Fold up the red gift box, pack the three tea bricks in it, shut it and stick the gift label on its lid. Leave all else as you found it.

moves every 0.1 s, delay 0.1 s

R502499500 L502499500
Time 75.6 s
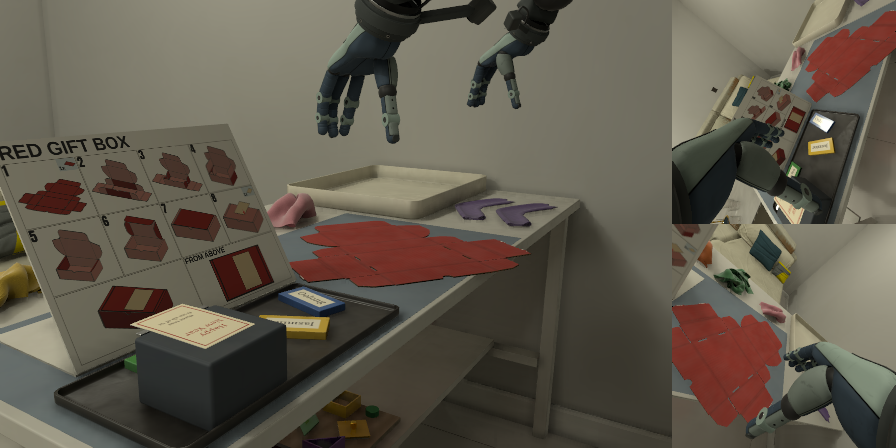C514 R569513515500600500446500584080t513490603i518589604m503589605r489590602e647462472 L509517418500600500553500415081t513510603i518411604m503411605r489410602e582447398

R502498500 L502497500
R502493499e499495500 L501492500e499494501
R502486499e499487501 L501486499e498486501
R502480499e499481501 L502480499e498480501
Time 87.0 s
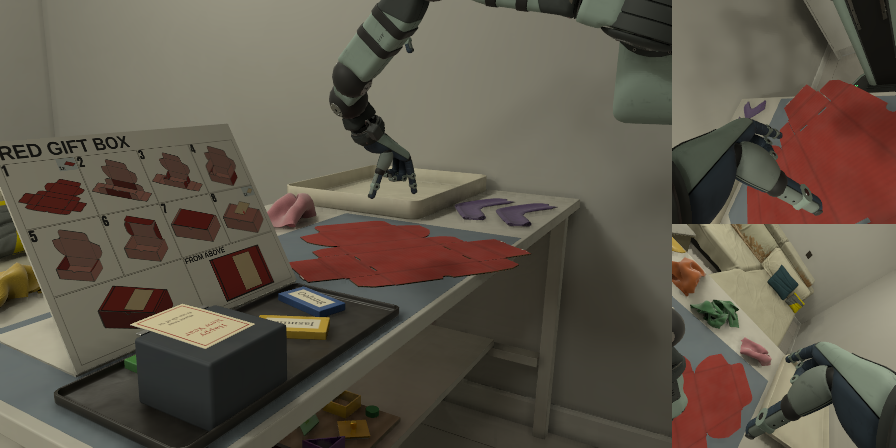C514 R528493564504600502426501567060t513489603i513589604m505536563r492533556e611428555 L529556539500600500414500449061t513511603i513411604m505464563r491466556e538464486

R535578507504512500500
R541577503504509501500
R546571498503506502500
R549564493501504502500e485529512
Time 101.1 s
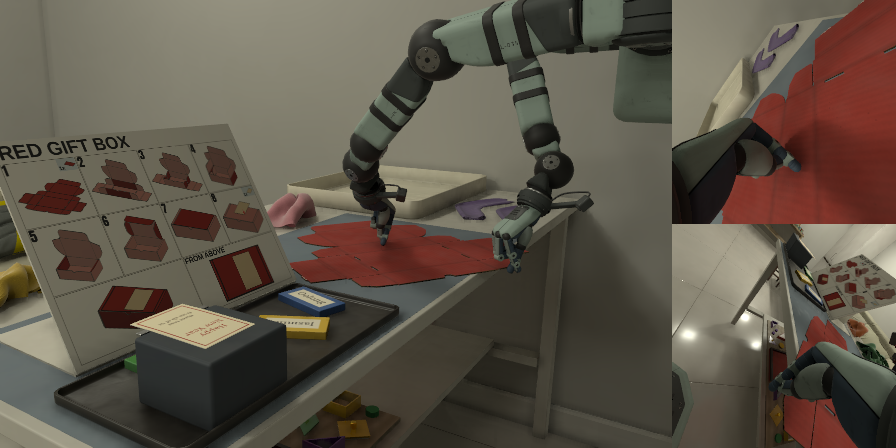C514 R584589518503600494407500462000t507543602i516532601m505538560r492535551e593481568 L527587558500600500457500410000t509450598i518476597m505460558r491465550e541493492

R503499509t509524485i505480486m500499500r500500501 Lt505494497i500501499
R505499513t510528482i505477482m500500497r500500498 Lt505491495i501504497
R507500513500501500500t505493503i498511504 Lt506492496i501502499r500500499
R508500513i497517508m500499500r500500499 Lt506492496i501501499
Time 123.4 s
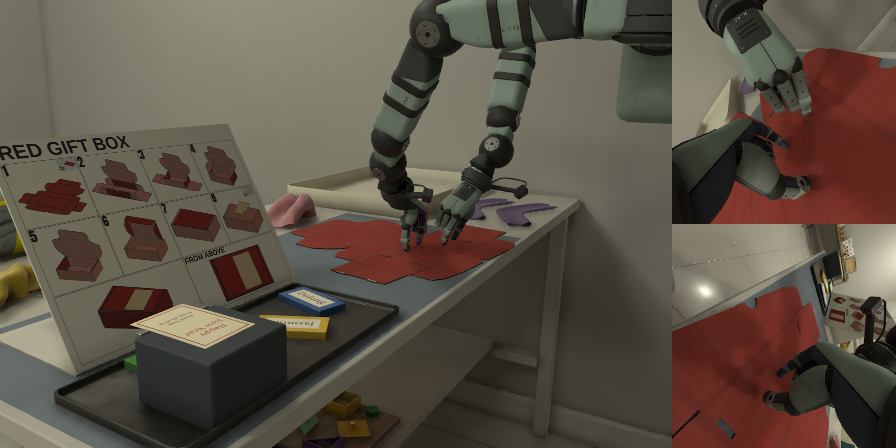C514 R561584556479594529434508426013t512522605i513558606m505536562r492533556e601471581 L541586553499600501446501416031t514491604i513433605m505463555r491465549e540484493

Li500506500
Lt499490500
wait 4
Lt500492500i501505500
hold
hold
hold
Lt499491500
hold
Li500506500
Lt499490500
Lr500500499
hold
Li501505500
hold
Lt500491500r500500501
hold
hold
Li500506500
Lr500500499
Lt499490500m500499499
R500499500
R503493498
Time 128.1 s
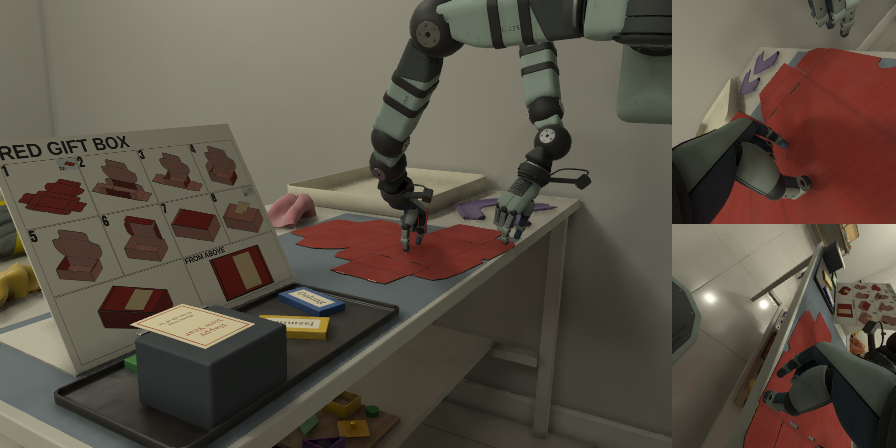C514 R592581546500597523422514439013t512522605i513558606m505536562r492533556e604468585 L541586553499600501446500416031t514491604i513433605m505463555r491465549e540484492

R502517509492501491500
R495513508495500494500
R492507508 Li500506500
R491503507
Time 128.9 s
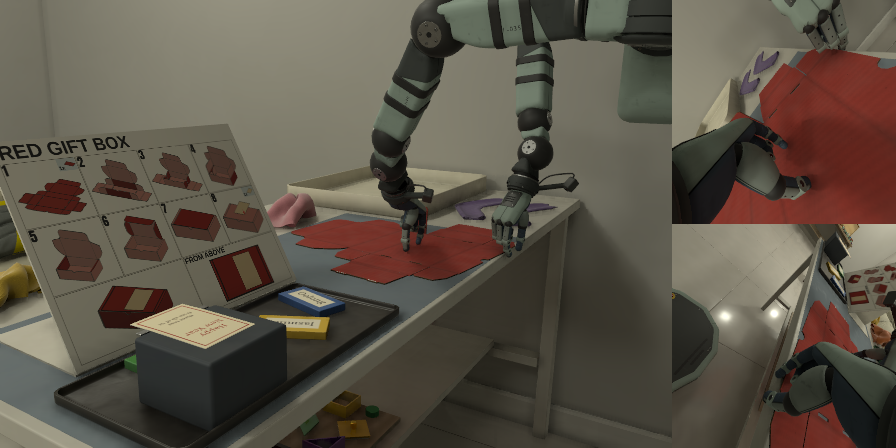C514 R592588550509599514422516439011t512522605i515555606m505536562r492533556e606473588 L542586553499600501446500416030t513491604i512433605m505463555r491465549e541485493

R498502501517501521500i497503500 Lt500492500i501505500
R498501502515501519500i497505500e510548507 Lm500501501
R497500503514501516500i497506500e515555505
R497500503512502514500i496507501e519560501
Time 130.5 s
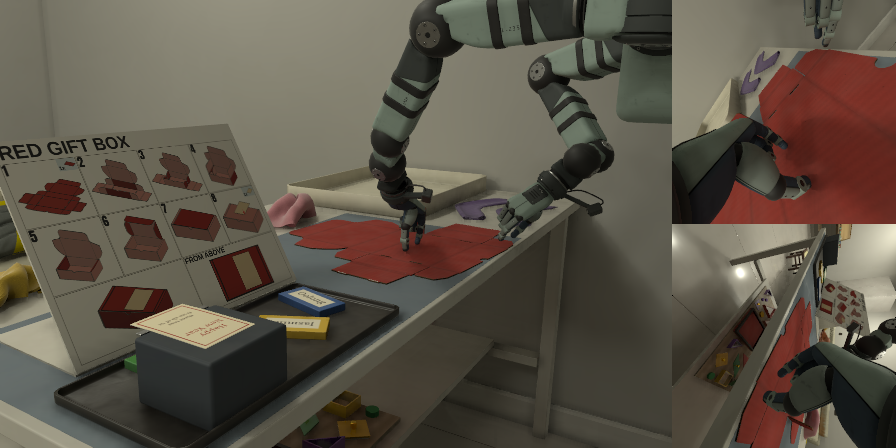C514 R591581552470583547418502443013t512522605i512558605m505536562r492533556e619501596 L541586554499600501446501416030t513491604i512433605m505463558r491466551e540484492

R497499494495498494500 Lt499495501i501502501
R496498493494498491500 Lm500500501
R497498493493498488500e477444489 Li501502501r500500499
R496498492491497486500e476445481 Lm500500499
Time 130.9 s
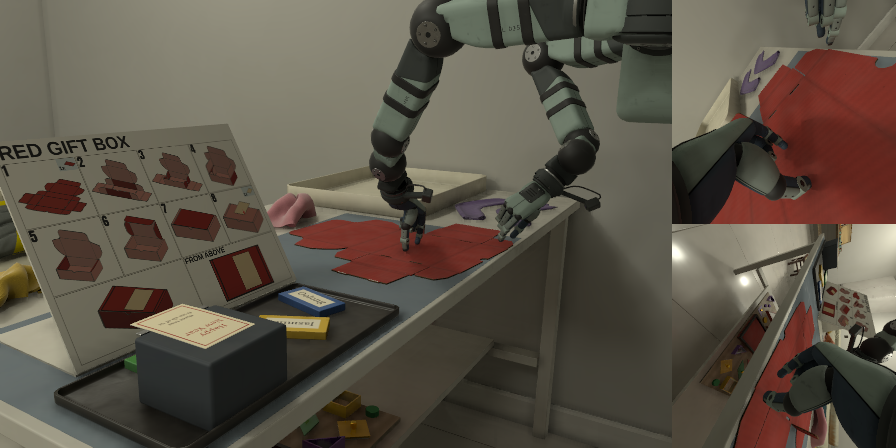C514 R590581550475587542419505441013t512522605i512558605m505536562r492533556e614489595 L541586554499600501446501416030t514491604i512433605m505463559r491466553e540484492

R496498493490497483500e481452479 Lt499495500
R496499492489497482500
R494500491486497479500
R491503488482497474500 Lt499496500i501501500m500500501r500500501
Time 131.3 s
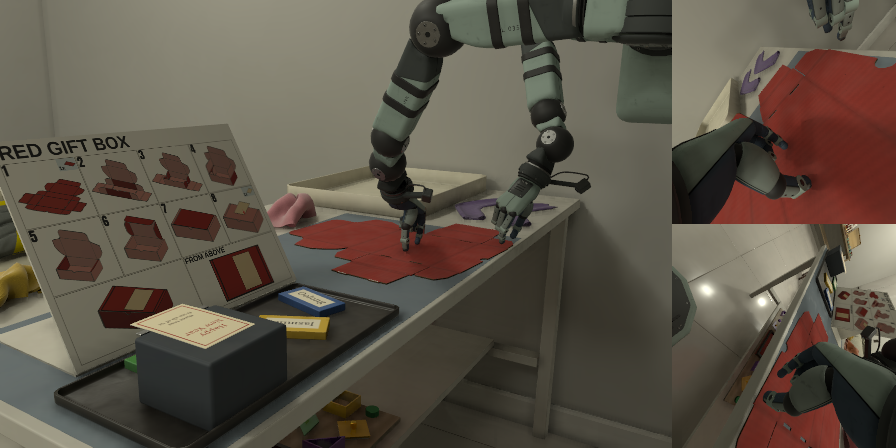C514 R589580546493596528424514436013t512522605i512558605m505536562r492533556e606470587 L541586554499600501446501416030t514490604i512433605m505463558r491466552e540484493

R488507490481497472500
R486511494481498474500 Lt499497500
R487512498485499481500 Lm500500501r500500501
R490509502491500490500 Lt499496500i501502500
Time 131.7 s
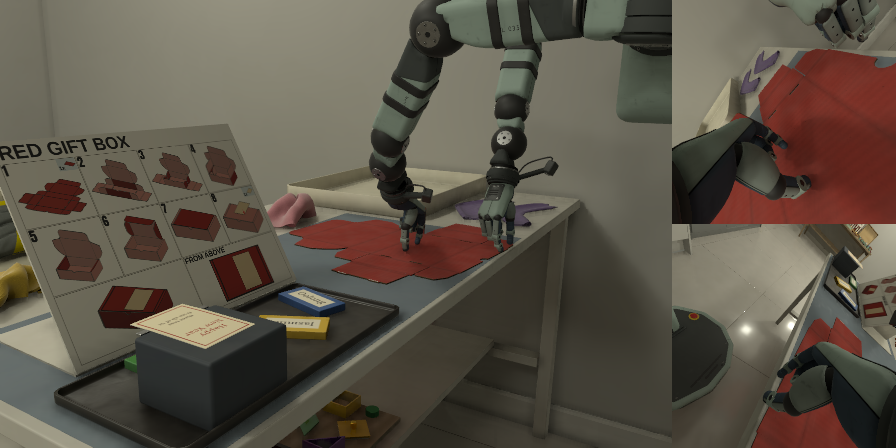C514 R585583541529596503434523428013t512522605i512558605m505536562r492533556e603469583 L541586553499600501446501416030t514490604i512433605m505463559r491466553e540484493

R492506505496500496500 Lt499495500i501503500
R492503506 Lm500500499r500500499
R493502506 Lt499494501i501504501m500500498
Lr500500498
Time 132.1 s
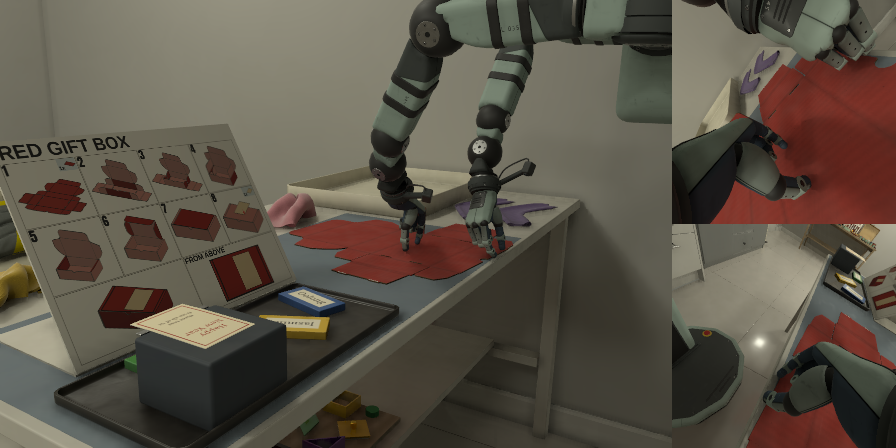C514 R582585542538592495436523426012t512522605i513557605m505536562r492533556e602474583 L541586554499600501446500416030t514490604i512433604m505463560r491466553e540484493

Li501503501
hold
Lt499496500
R497502503506501508500 Li501502500m500500501r500500501
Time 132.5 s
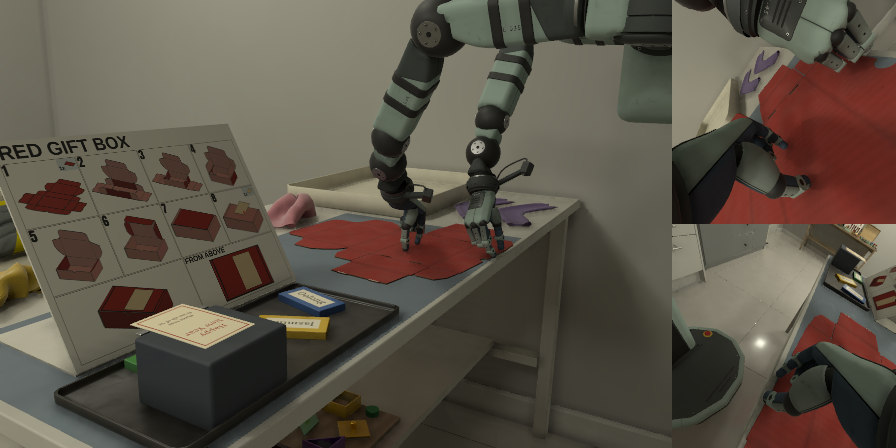C514 R582586542539592495437523426012t512522605i514556605m505536562r492533556e602474583 L541586553499600501446500416029t513490604i512433605m505463558r491466551e540484493

R499502502516501519500i497501501 Lt499497500i501501500
R501502501523501527500 Lr500500502
R502502501526501531500i496504501e493502490 Lm500500501
R501504502527501532500 Lt500497500
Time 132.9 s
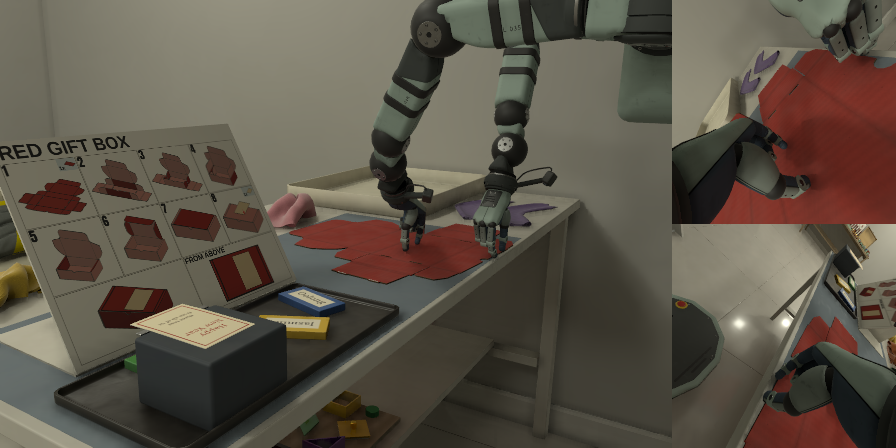C514 R582586541512598516431520431010t512522605i514553605m505536562r492533556e601470581 L541586553499600501446500416029t513489604i511432605m505463559r491466553e540484493

R501505502526501532500i496507501 Lm500500501
R500505503524500528500
R500505504520501522500i496511502 Lt500498501
R498503504513501515500i496512502
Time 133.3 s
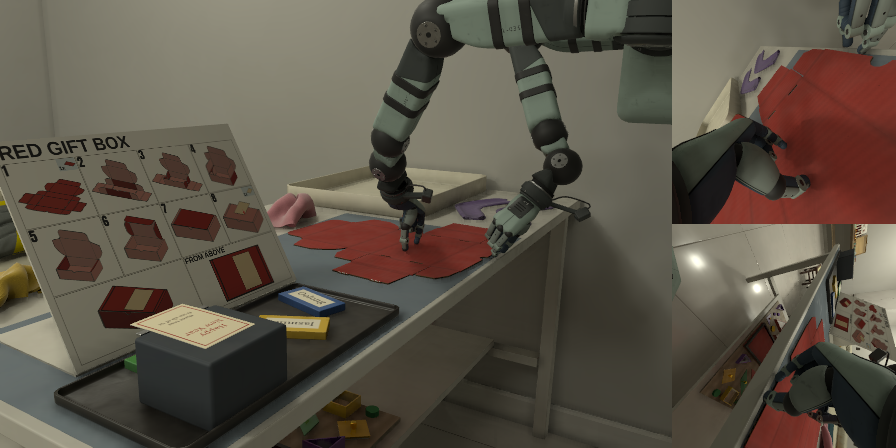C514 R583586540473584547424511436009t513522605i513550604m505536562r492533556e596481574 L541586554499600501447501415029t513489604i511432605m505463560r491466553e540485492

R497498506i496513502 Lm500500501
R495494507i496514501 Lr500500501
R494491507502501501500i496515501
R492491508i496516501
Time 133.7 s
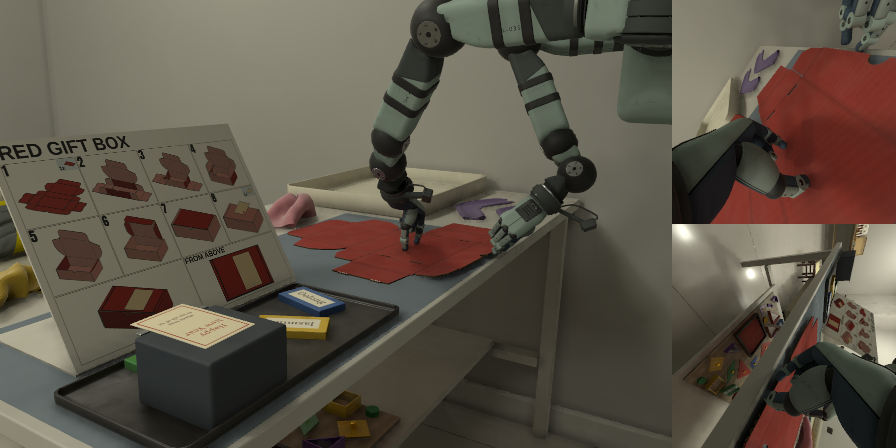C514 R583585540466578553423509437010t513522605i513552604m505537562r492533556e591484564 L541586553499600501447500415029t513489604i511432605m505464561r491466554e541484493

R490491510500501501500i496516502 Lt500498500
R487492511499501499500i496517502 Lt500497500i502503500m500500499r500500499
R486492511498501497500i495518502e517490533 Lt500496500
R493494507497500496500i500498500e517494531 Lt500497500
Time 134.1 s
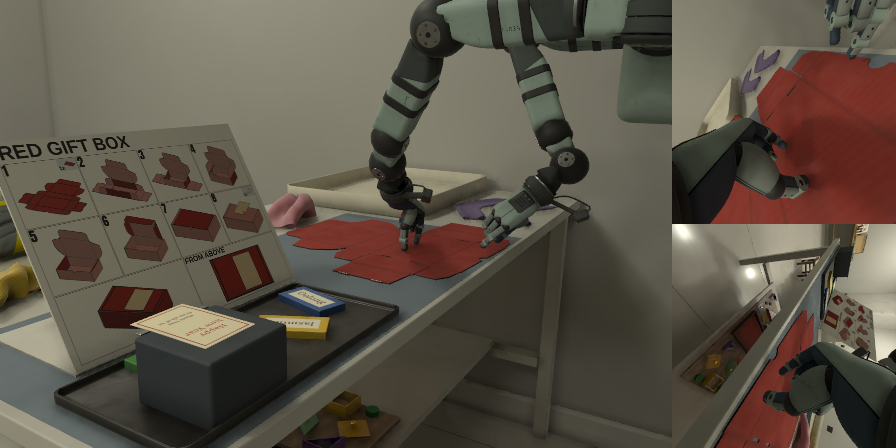C514 R579581543468579553422510438017t513522605i511567606m505537562r492533556e594481570 L541586554499600501447500415029t513489604i511432605m505463560r491466554e540484493

R498496503i502490499e509497514 Li502503501
Ri502489499 Li501502501
Ri501493499 Lt500497501
R499500500 Lt500498501
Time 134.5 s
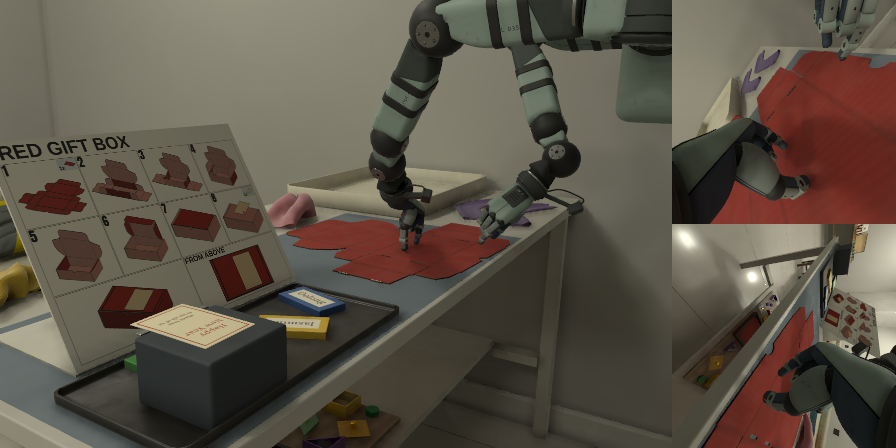C514 R579580544470580551423511437014t512522605i513559606m505536562r492533556e598479578 L541586554499600502447501415029t513489604i511432605m505463560r491466553e540484492

R500499504498502499500 L503513494
R500498512495505497500 L502505498i502501500m500500501r500500501
R501497522491510495500 L501496500
R502495533487515493500 L501489500
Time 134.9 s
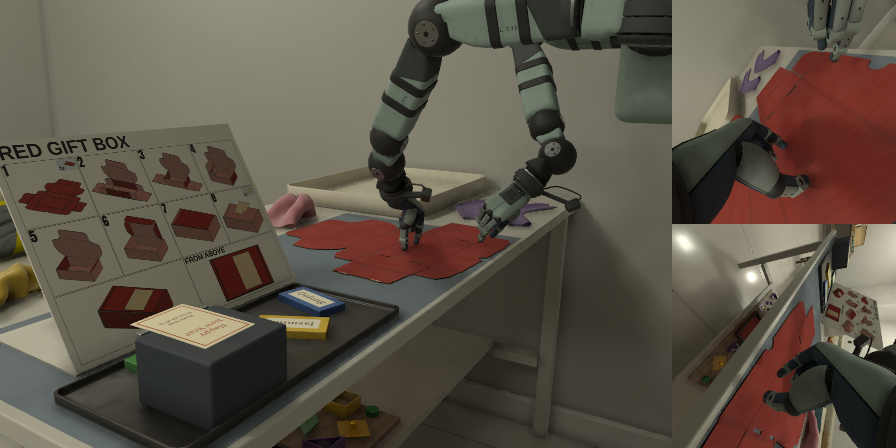C514 R578580548475584548420510441013t512522605i513558605m505536562r492533556e600478581 L541586554500600500446500416029t513489604i512432605m505464560r491466554e540484493

R505493540484518491500 L497483497499494500500t500490499i501509500
R506491542482519490500 L490483489495481500500t501477495i502522496m500500498r500500498
R505491543482521490500 L484487483492469499500t500499500i500501500m500500502r500501501e491480485
R503494544482522490500 L481493480491464499500t500503501i499497501m500500502
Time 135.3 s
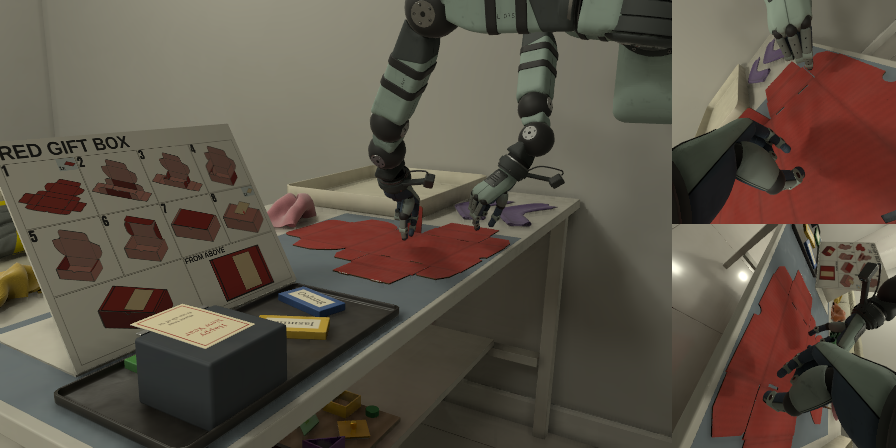C514 R580578562495594533410509458013t512522605i513558605m505536562r492533556e614468594 L539580552500600497457497410014t513479604i513442604m505463560r491466554e539477491

R499497545483523490500 L479496479490463500500t500504502i499496502
R494499546486524491500e520496511 L478495479490463500500t500493499i500508499
R488501545489525492500e509503506 L479495479490464500500t502476492i503524492m500500498r500499498
R481503543493526492500e495507499 L480495479490464499500t499500500i500501500m500500501r500500501
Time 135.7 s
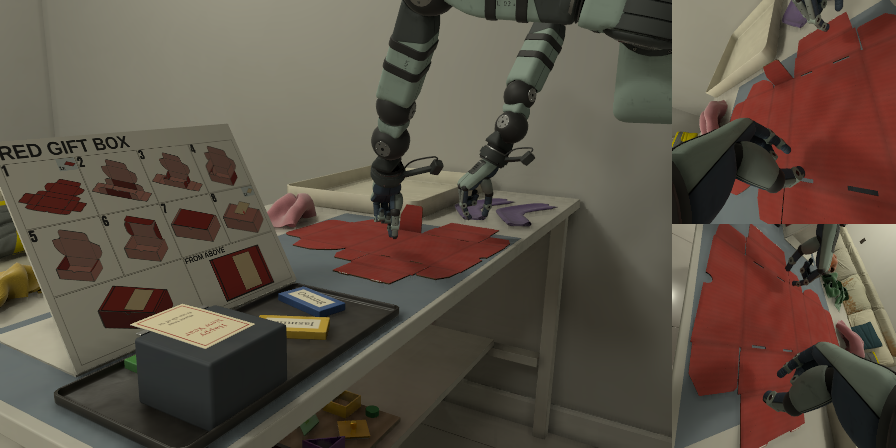C514 R580576583517598505402517492013t512522605i513558605m505536562r492533556e626463601 L529577542508598483516482403009t513476604i513445605m505464562r491467555e537469486

R476505539496527493500e485511494 L475496476491465499500t499507502m500500501r500500501
R474505535499526494500e481514492 L467499471492469500500m500500501
R477506529500522495500 L460503469494478500500
R483508521500517496500 L458508471497490500500
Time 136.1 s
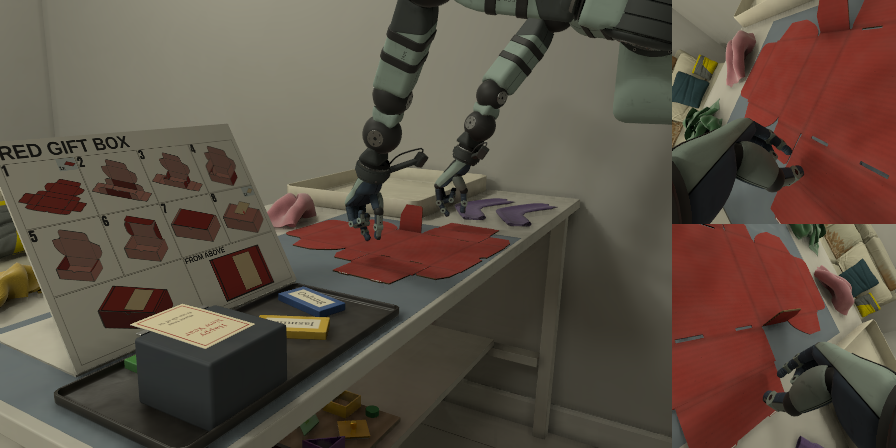C514 R570578600526596491408528528013t512522605i513558605m505536562r492533556e622466600 L517576532519595477558470424011t512477604i513444605m505464563r491466555e536466483

R491512513500511497500 L465513476
R497514505 L482516485500500500500
R503513499 L496515491
R508508495 L506511493
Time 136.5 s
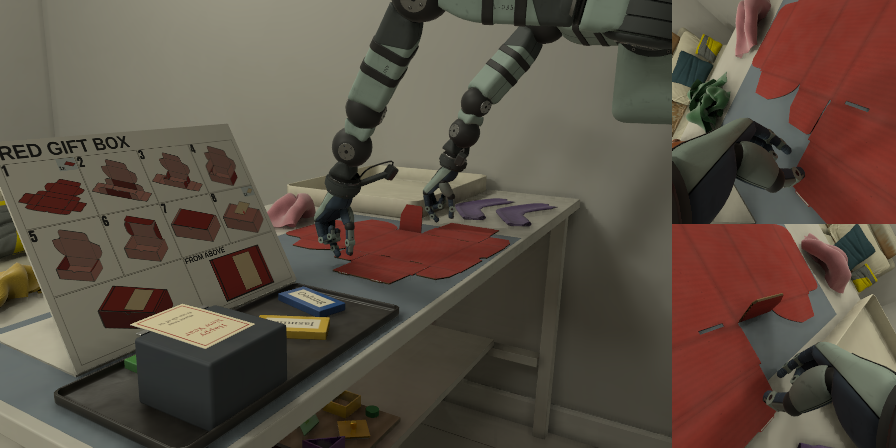C514 R566583604528595486414531540013t512522605i513558605m505536562r492533556e617473598 L505581523521595476562469428012t512478605i513444605m505464563r491466555e533472478

R510503493 L511507492
R509501493 L512503491500499501500
R508501492500499500500i500499500 L512500490
R508501491500498500500 L512500489500498500500
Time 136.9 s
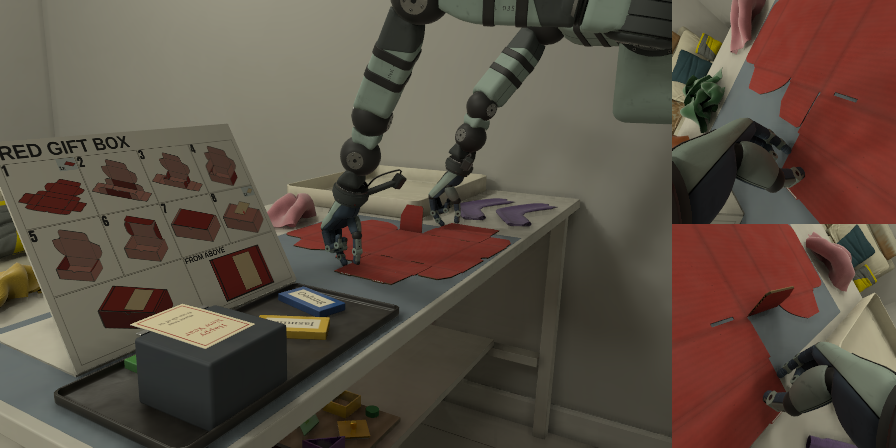C514 R569585602528595487414531540012t512522605i513557605m505536562r492533556e618473598 L509585520520595477563469429013t512478605i513444605m505464563r491466555e532473477

R508500491 L512500489
R508500492500498500500 L513500489500499500500i499499500
R507500493 L513500489500498500500
R507500494500498499500 L511500490
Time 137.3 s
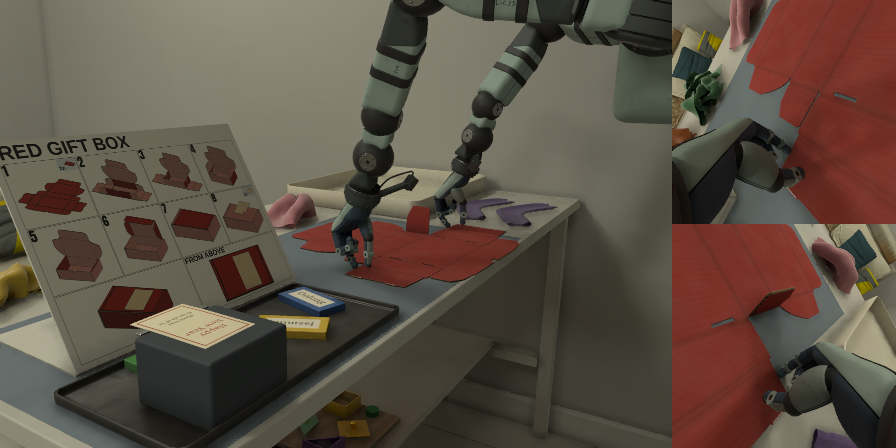C514 R572585599528595488412530538012t513522605i513557605m505536562r492533556e619472599 L514585516520595477564470430013t512478605i513443605m505464563r491466555e532471475

R506500495 L509500492
R504500496500499500500 L508500494500499500500
R503501497 L506500495
hold
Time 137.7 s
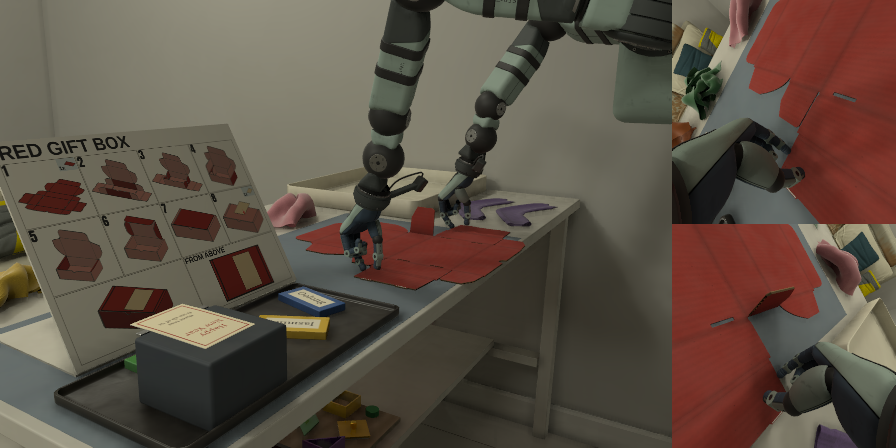C514 R574585597528595488412531536012t513522605i513557605m505536562r492533556e619471599 L517585513521595478566470431013t512479605i512443605m505464563r491466555e531469473

L501500499i500500501
hold
hold
R501488499 L499488501i500499500e500494497
R502477497500498500500 L500477504501502500500e501485494
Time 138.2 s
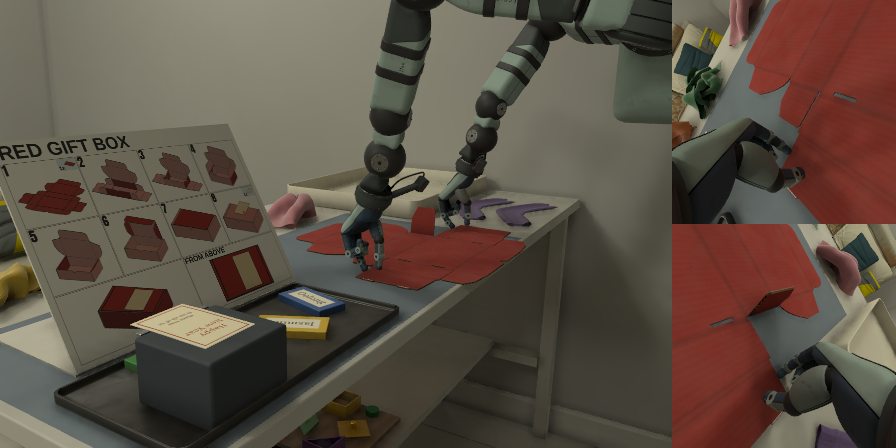C514 R574585597528595488412530536012t513522605i513557605m505536562r492533556e620471599 L518585512521595478566470431013t512479605i512444606m505464562r491466555e531469473

R510474482500487502500 L510475514504513501500t500503500i500496500e502483495
R522480464500474504500 L523481523508526502500t500507500i500493500e503489501
R529488454499466505500 L532489529510533503500t500510500i500490500e502498505
R532496450499462506500 L535497532512537503500e501506508
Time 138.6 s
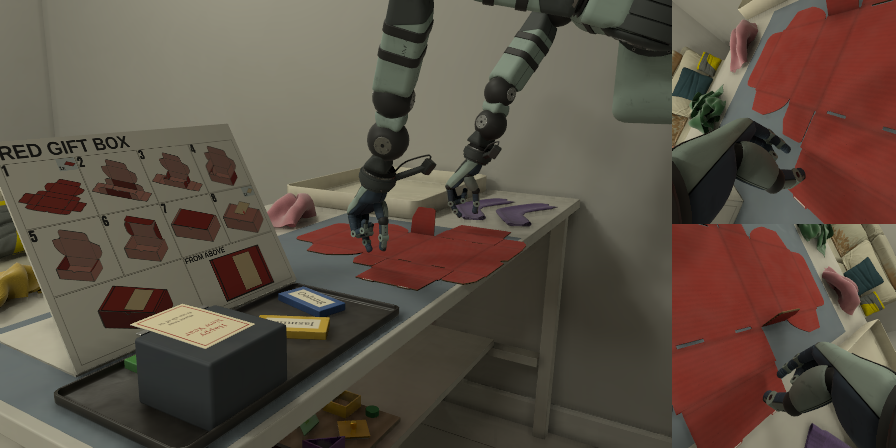C514 R578576589527596494406528518012t513522605i513557605m505536562r492533556e624463600 L521576518516597480552475418017t512481605i513440606m505464562r491466555e532463471

R532500447501461507500e508504505 L535501533512538502500e501511512
R529502444503461508500e500509502 L533501533512538503500e502513515
R523507440509463510500e484518496 L533503533511537502500
R516511438515466513500e470531489 L532507532509535502500
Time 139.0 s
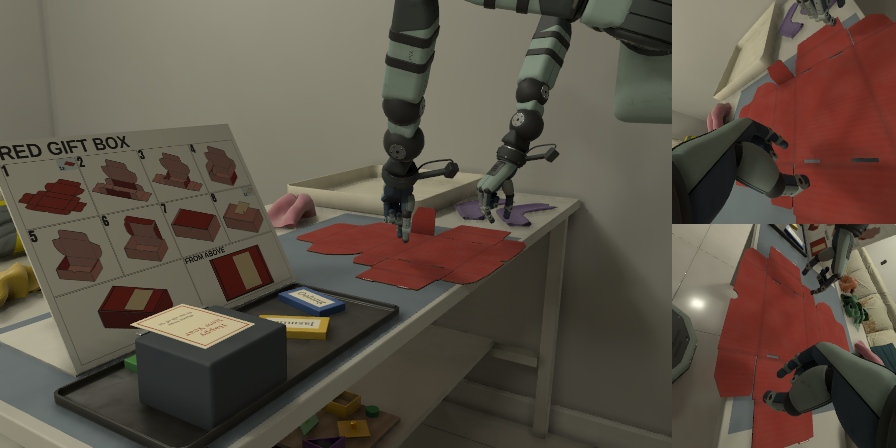C514 R591576568517598508408519465012t513522605i513557605m505536562r492533556e628463602 L536576533503600492501492400028t512489605i512432606m505464562r491466555e533465476

R509515440519471516500 L527513528506528501500
R504517444520476518500e462560476 L521517523503521500500
R502519460517484516500e468560472 L513519513501512500500
R502520477513491512500e479554473 L506518504500504500500
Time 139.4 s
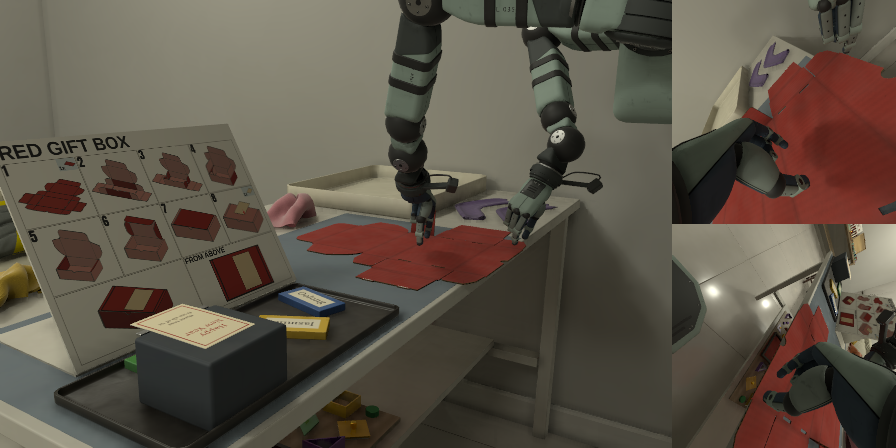C514 R594581543486593535428514432012t513522605i513557605m505536562r492533556e613481595 L547581545500600500459500409028t512489605i512432606m505464562r491466555e536474486

R500522490510495509500e488548475 L501517499
R499523498507497508500e491541474 L500515499
R495519504504499507500e490525476 L500516497
R489511508503500505500e491506486
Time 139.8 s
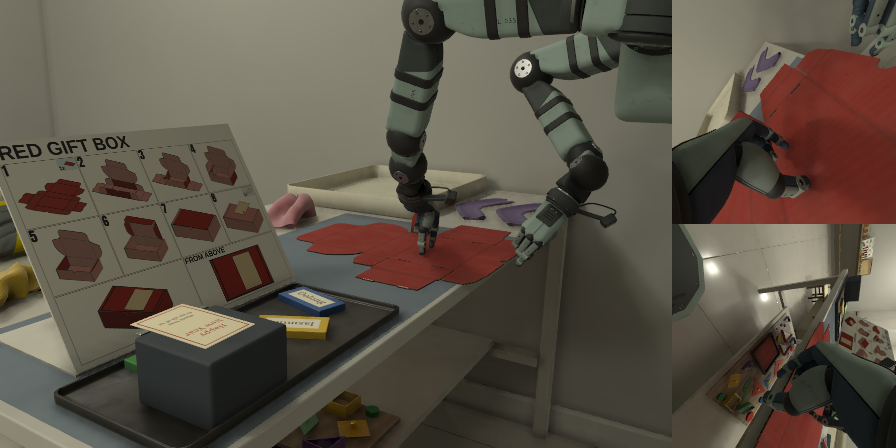C514 R595590537470584546432515428012t513522605i513557605m505536562r492533556e606502583 L548586547500600501455501410029t512490604i513435606m505464562r491466555e538480488

R487504509 Li500496500
R490498507 Lt501497500
R493493505 Lt500496500i499495500
R493490505 Li499495500
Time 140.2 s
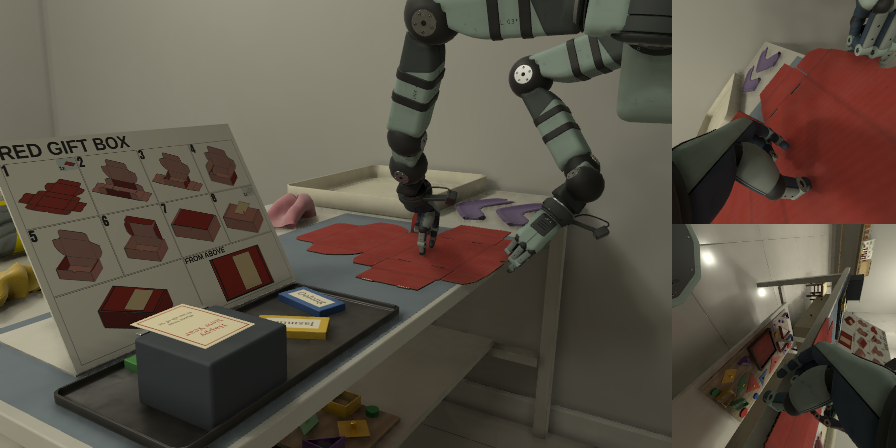C514 R591593539466581548432515428012t513522605i513557605m505536562r492533556e604502581 L548586548500600501455501411029t513491604i513435605m505464562r491466555e538480489

R494488505 Lt500495500i499494500
R498487502 Lt501495501i500494501
R498485503
R496484504499502501500 Lt501495501i500494501
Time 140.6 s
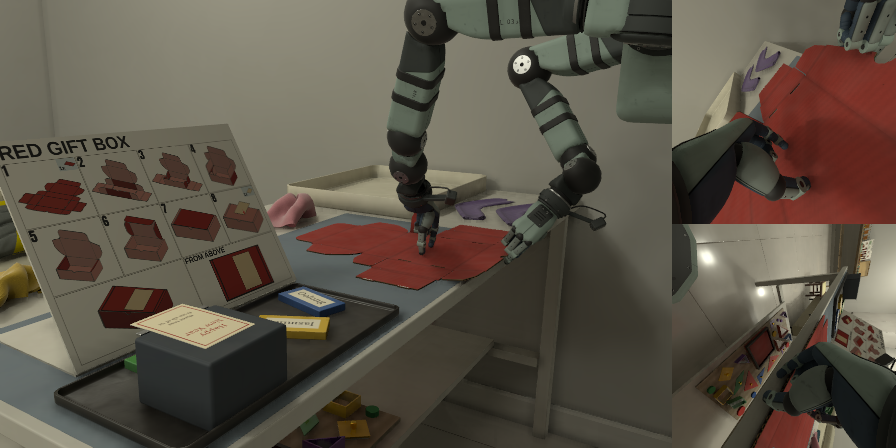C514 R590589540466581548432514428012t513522605i513557605m505536562r492533556e604497582 L548586548500600501455500410029t512491604i513434604m505464562r491466555e538480489

R494483505498502501500i499500500 Li499493501
R492483506498501500500 Lt500495501
R492487505499501499500 Lt500494500
R495493504499501499500
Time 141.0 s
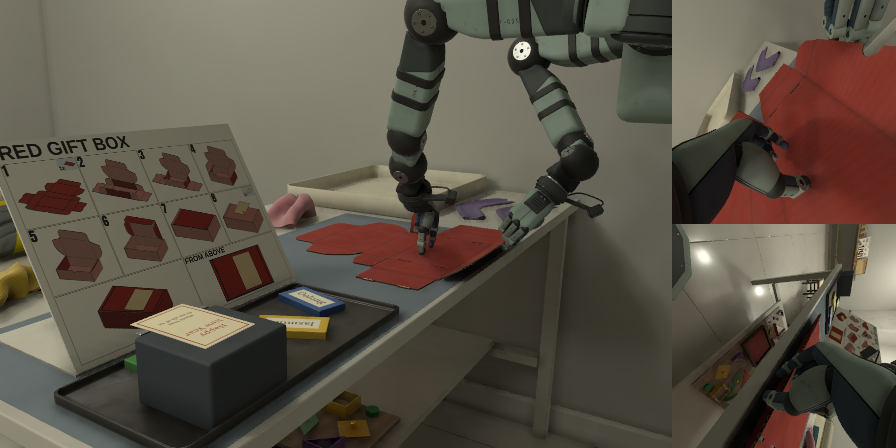C514 R588582542466581548431513429012t513522605i513557606m505536562r492533556e604490585 L548586547500600501455501411029t513490605i513434605m505464562r491466555e538480489

R498497502 Li499492500
Ri498500500
hold
R494496502497499499500e507489508 Li499492500
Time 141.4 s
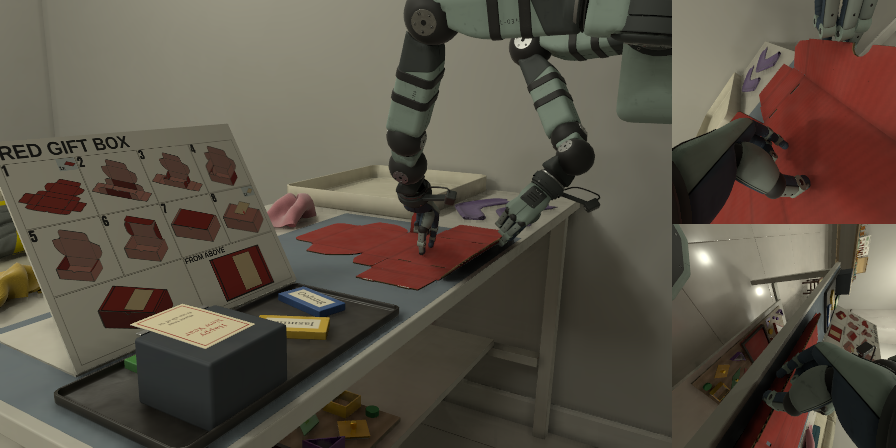C514 R587581542467582547431514429012t513522605i513557606m505536562r492533556e605487586 L548586547500600501455501411028t513489604i513433605m505464562r491466555e538480488

R486490505493497497500i499499499e512473515
R479487508490495495500e512462513
R475488510489493493500e508461505 Li499492500
R474492512490493492500i498504501e505467501
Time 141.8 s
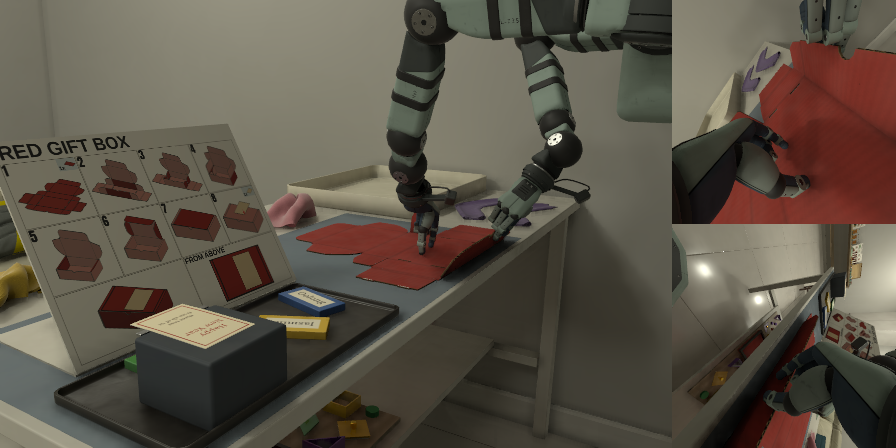C514 R583578544469587539435511425010t513522605i513553604m505536562r492533556e608478590 L548586547500600501455501411028t512489604i513433605m505464562r491466555e538480488

R474496514492496493500i498506501e504477501
R477501515495498495500i498508502
R479506515497500497500i498508502 Li500491500
R482510513i498508502 Lt501494501
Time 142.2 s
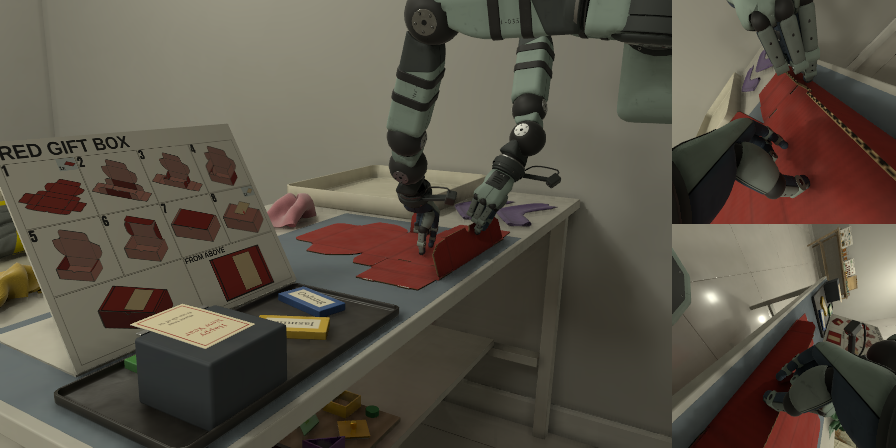C514 R574576548476593527442508419010t513522605i513553604m505536562r492533556e610469591 L548586547499600501455501411028t512489604i512433605m505464562r491466555e538480488

R485513510i498508501
R488514508 Li499491500
R490516510i498511502 Lt501495500
R491516511i497513503 Lt502491499i501506500
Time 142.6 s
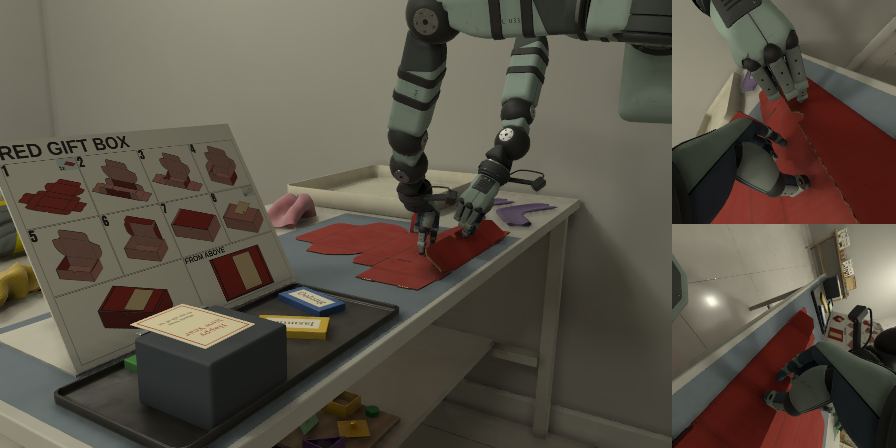C514 R569579550476594525442507419009t513522605i513551603m505537562r492533556e609471590 L548586547499600500456500410031t512489605i512427605m505464562r491466555e538480489

R493514510i497514503 Lt502481496i502520498m500500498r500500498
Ri497516503 Lt504469491i504533493m500500497
Rt500501500i497518503 Lt505464489i505536491r500500497
R493514511501500499500i497519503 Lt504479494i504526493m500500497
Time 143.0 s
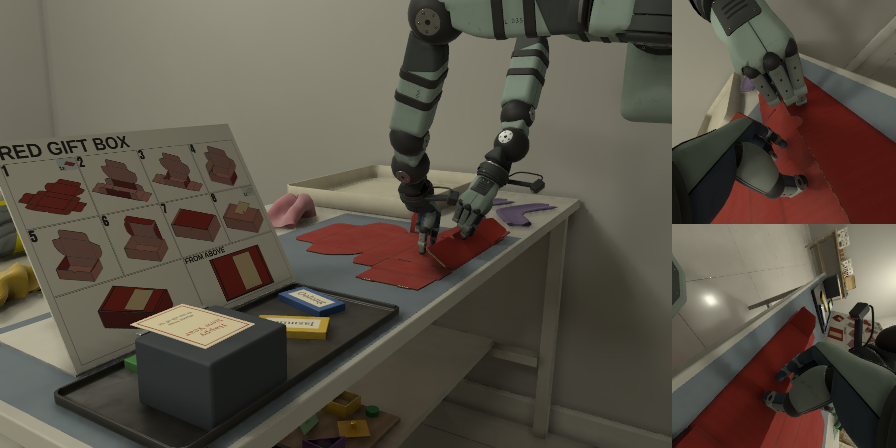C514 R568580550476594525442507419010t513521605i513550603m505537562r492533556e608472590 L549586547498600501456500410028t511487604i512431605m505464561r491466555e538480489

Rt500501500i497520503 Lt499523506i499484504m500500502r500500502
R493514510t500501500i497521503 Lt499527507i497472506m500500503
Rt500501500i497522503 Lt498528506i496468505
Ri497524503 Lt498528504i496467503
